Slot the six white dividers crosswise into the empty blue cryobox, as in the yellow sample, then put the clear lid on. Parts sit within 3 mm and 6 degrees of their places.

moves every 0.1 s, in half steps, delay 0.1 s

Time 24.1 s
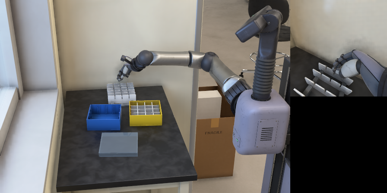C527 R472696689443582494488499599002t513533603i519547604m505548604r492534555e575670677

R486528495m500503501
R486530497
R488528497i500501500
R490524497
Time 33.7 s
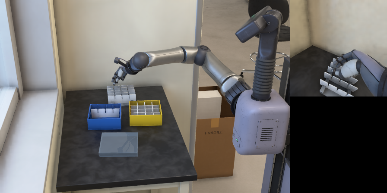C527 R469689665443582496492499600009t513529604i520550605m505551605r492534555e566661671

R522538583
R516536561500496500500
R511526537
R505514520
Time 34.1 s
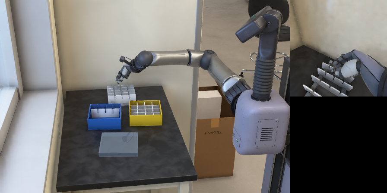C527 R472694680443582493489500599009t513529604i520550605m505551605r492534555e573668676

hold
hold
hold
hold
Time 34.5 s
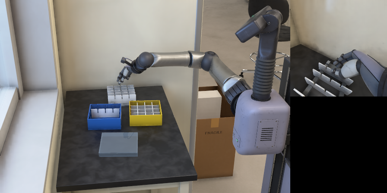C527 R473696683443582493488500599009t513529604i520550605m505551605r492534555e575670677

R496510496500500502500
R490520495
R486530495
R486530495
R488528497
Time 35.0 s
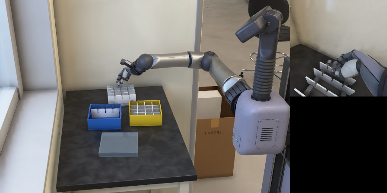C527 R472698683443582493488500599009t513529604i520550605m505551605r492534555e574670676

R490522497
R494516498
hold
hold
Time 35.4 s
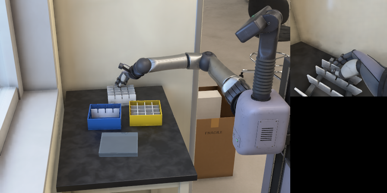C527 R470703682443582493488500599009t513529604i520550605m505551605r492534555e572669676

Rt500503500i500496500m500496500
Ri500495500m500495500
Rt500503500i500495500r500500501
R500500498t500503501i500494500m500495500
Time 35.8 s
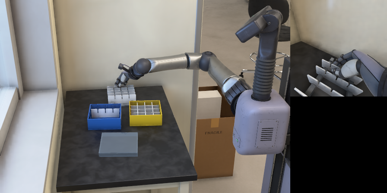C527 R469703682443582493488500599005t513530604i520548606m505548605r492534555e572669676

Rt500503500m500495500
Rt500500499i500498499m500499500
Rt501511495i498494497m500496497r500500499
Rt503522490i497490495m499491494r500500498
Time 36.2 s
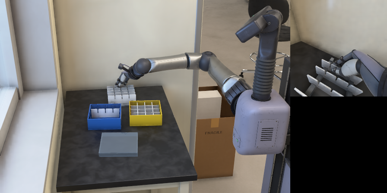C527 R469703682443582493488500599000t513531605i520544606m505544606r492534555e572669676

Rt503526488i497490495m499490494r500500498
Rt503521491i498493496m499493496r500500498
Rr500500498
Rr500500498
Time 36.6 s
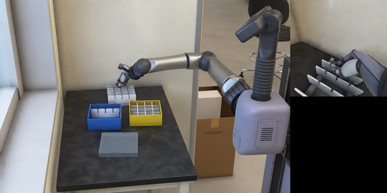C527 R469703682443582493488500599000t513533604i518542605m506542604r492534553e572669676

Rt502519492i499490495r500500498
hold
Rt502518492r500500498
R500496498
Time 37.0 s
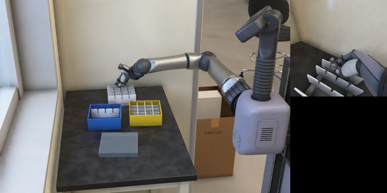C527 R469703682443582493488500599000t513533604i521543605m505543604r492534551e572669676

R500480498e498504500
R500460498i496491496r500501498
R502432496
R499414490
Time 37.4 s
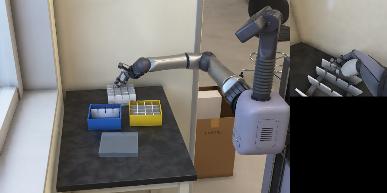C527 R469701682443582493488500599000t513533604i521543605m505543604r492534549e572670676

R495414462
R487432429502502500500r500501499
R481458395502504500500
R475482375504506500500
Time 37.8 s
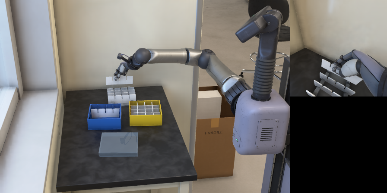C527 R469689678443582493488500599000t513533604i520543605m505543604r492535547e570665674

R474496363504508500500
R474502359504508500500e432460443
R474502359502508500500e429464435
R474500359502506500500e427468427
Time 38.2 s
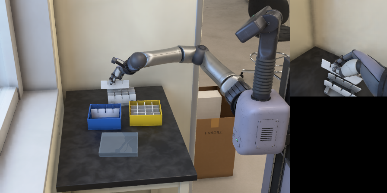C527 R464687658443582497492498600000t513533604i520543605m505543604r492536547e561658667

R474500359502506500500e428470419
R476502361504506500500e430474413
R477508369504506500500e434482412
R480512381502506500500
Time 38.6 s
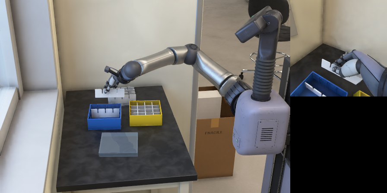C527 R460688637443582500496497600000t513533604i520543605m505543604r492536547e549653655

R483514401502504500500
R489514423
R493508452
R498504474
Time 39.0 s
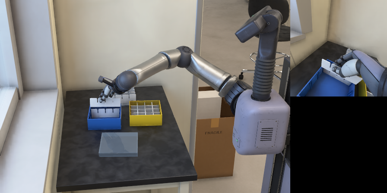C527 R457690620443582503498495600000t513533604i520543605m505543604r492536547e541651642

hold
R502498496
R502498498500502500500
hold
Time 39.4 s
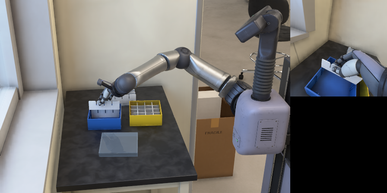C527 R457691617443582503498495600000t513533604i520543605m505543604r492536547e540651640

hold
R502500500
R502502502498502498500
R502512502498502496500
R502520502
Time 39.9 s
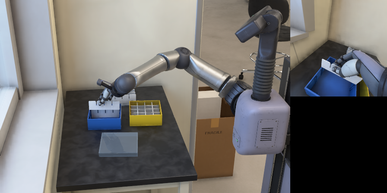C527 R457691618443582504499495600000t513533604i520543605m505543604r492536547e540651640

R502530500
R502534498
R502540498
R502542498e492520503
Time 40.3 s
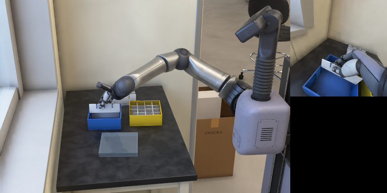C527 R457695618445583503500496600000t513533604i520543605m505543604r492536547e539653640

R502542498e492522503
R502538498
R502524498
R502512498
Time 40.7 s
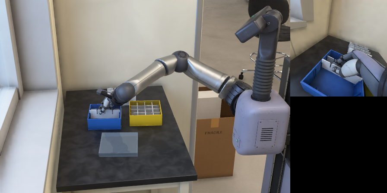C527 R457702618445583503500496600000t513533604i520543605m505543604r492536547e538656640

hold
hold
hold
Rt501514494i498492496m500495497
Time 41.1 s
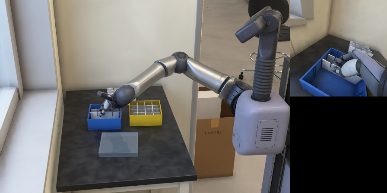C527 R457704618445583503500496600000t513533604i520543605m505543604r492536547e538656640

Rt500505498i499497499m500498499
Rt500499500i500501500m500501500
Rt500498500i500502500m500502500
Rt500497500i500503500m500503500
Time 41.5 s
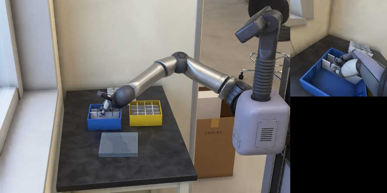C527 R457704618445583503500496600000t513532604i520544605m505545605r492536547e538656640

Rt500497500i500503500m500503500
Ri500503500
Rt500499500i500504500m500503500r500500501
R502496498t500501500
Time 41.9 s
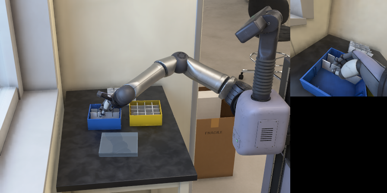C527 R457703618445583503500496600006t512529604i520547605m505547604r492536547e538656640

R504480498i500502500m499503500
R508458497
R512434497m500501500r500499501
R518418501t500499500r500499504
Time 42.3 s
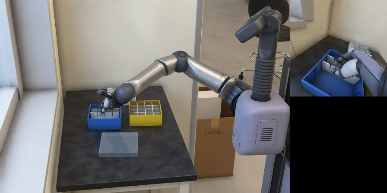C527 R457700618445583503500496600007t512530604i520550605m505550604r492536548e538655640

R524414520m501500500r500499505e528472526
R529420548500498502500t500498501i500501500m500500501r500499505
R532446582498494502500r500499504
R534474608498492502500
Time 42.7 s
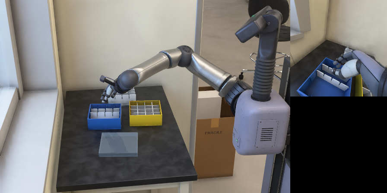C527 R460688622444583503499496600009t512528604i520550605m505550605r492534553e542651644

R535496626498492500500r500500502
R533506632498492500500e575536595
R534510634498492500500e579546591
R534510634498492502500
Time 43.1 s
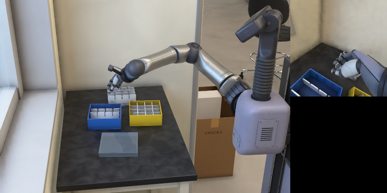C527 R465686641444583499495498600010t512528605i520551605m505550605r492534555e553653658

R533514632498492502500
R533518626498492502500
R530528616498494502500
R525536602498494502500
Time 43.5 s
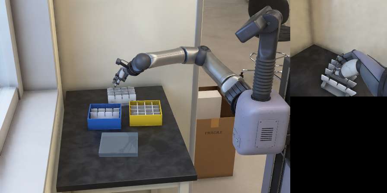C527 R470689662443582495491499600010t512528605i520551605m505550605r492534555e565661670

R520538581
R514534557
R508524533500498500500
hold
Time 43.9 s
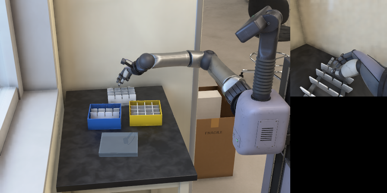C527 R473694675442582493488500599010t512528605i520551605m505550605r492534555e573668676

hold
hold
hold
R496510498
R492522497
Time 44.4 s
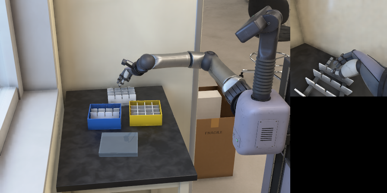C527 R473696676443582493488500599010t512528605i520551605m505550605r492534555e574669676

R488530497
R486532497
R488528497
R490524497
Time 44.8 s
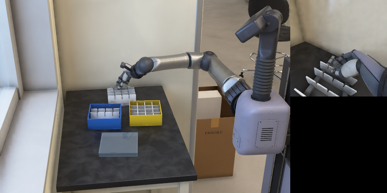C527 R472699676443582493488500599010t512528605i520551605m505550605r492534555e573669676

R494516496
hold
hold
Rt500506500i500496500m500496500
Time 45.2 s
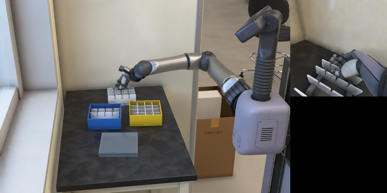C527 R470703676443582493488500599010t512528605i520551605m505550605r492534555e572669675

Ri500495500m500495500
Rt500506500m500495500
Rt500505500i499495500m500495500
Rt500501499i499495500m500496500
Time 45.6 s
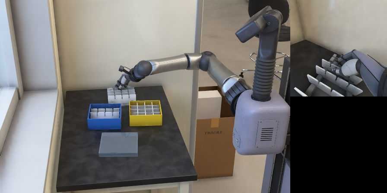C527 R470703676443582493488500599002t512532605i520547605m505546605r492534555e571669675

Rt501509497i499498499m500497498
Rt502520491i498493496m499492495r500500498
Rt504530485i497489494m499488492
Rt504531483i497488494m499487492r500500498
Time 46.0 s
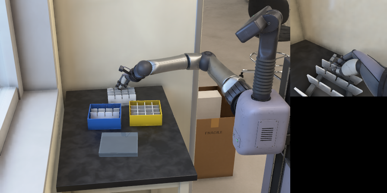C527 R470703676443582493488500599000t512533605i520544605m505544605r492534555e571669675

Rt504527486i498489495m500488493r500500498
Rt503522489i499491496m499490494r500500498
R500496498t503521490r500500498
R500480498r500500498
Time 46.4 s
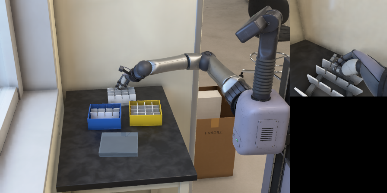C527 R470703676443582493488500599000t512535604i519545605m503544605r492534552e571669675

R500460498r500500498
R500430496t503522489r500500498
R499412490t503521491r500501498
R493416460500502500500r500501498
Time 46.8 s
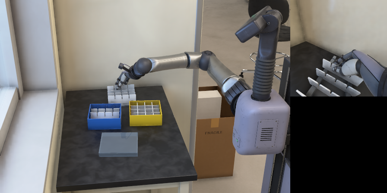C527 R470699676443582493488500599000t512535604i519545605m501544604r492534550e571668675

R487432427502504500500t502521491e462460473
R480460393504506498500e447456462
R475482371504506498500r500501499e436456452
R472496362504508498500e430456441
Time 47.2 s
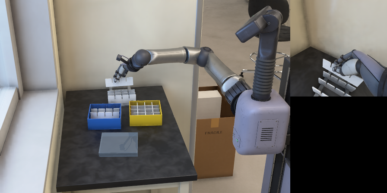C527 R468687667443582494489499599000t512535604i519545605m501544604r492535548e567662672

R472502358
R474502357502508500500
R474502357502508500500
R474502359502508500500
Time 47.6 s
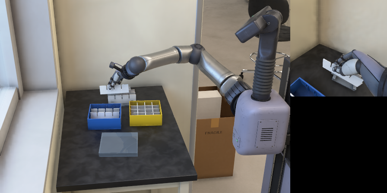C527 R465687649443582498493498600000t512535604i519545605m501544604r492536547e555655661

R474504361502506500500e429480405
R475508367502506500500e435490404
R477512379502504500500t501521490i498490495e441498408
R483514399502504500500t501524488i498488494m503489493e452502419
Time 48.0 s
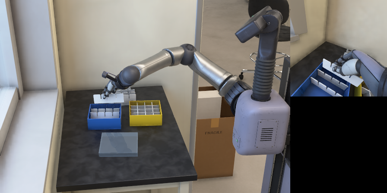C527 R460688625444583502497496600000t512535604i519545605m501544604r492536547e544651647

R487514423t501522490i498489495m503489494
R493510452t501520491i498490496m502490495
R498504474m501491495
hold
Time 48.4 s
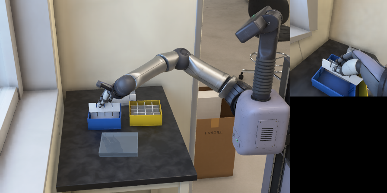C527 R457690611444583503499496600000t512535604i519545605m504544605r492536547e538651636

hold
Rm499492496
hold
hold
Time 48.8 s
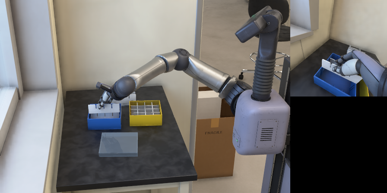C527 R457691610444583503499496600000t512535604i518544605m507545605r492536547e537651635

R502500498500500502500
R502502498500500504500
R502512498498498504500m498491495
R502520500
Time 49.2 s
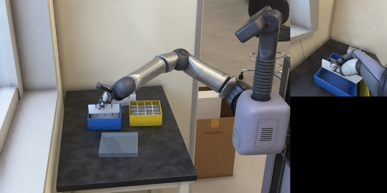C527 R457691610443582503499496600000t511535604i518545605m506545605r492536547e538651635

R502528500500500502500
R502534498m500490495
R502540498
R502544498
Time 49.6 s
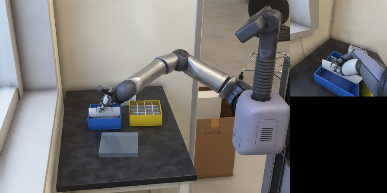C527 R457694610442582502499496600000t511535604i518545605m505545605r492536547e537652636

R502542500
R502538498
R502524498
hold
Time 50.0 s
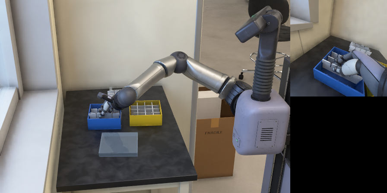C527 R457702610442581503499496600000t511535604i518545605m508545605r492536547e536655636

hold
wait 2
Rt501511496i500495498m498495497
Rt500499500i500499500m500499500
Rt500498500i500502500m500501500
